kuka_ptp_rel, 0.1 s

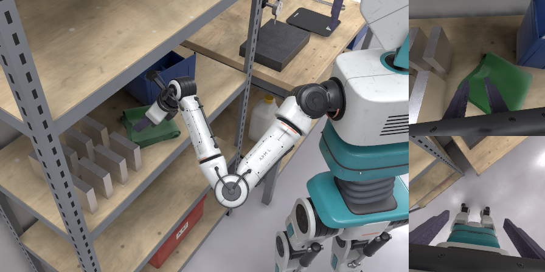R joints 148 8 -99 83 -33 98 -106, 304 14 1287, 0 0 -100, 0 -100 0, 128. L joints -44 44 76 121 52 -91 31, 246 677 1019, 38 45 -81, 79 -61 4, 36. Torso joints 401. Camera -709 681 1949, 68 -15 -72, -18 -98 3

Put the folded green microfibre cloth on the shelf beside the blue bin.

R: PTP_REL {A1 -0.01, A2 0.06, A3 -0.01, A4 0.19, A5 -0.01, A6 -0.13, A7 0.06}
L: PTP_REL {A1 -0.07, A2 0.10, A3 -1.39, A4 1.56, A5 -2.59, A6 -0.96, A7 5.30}
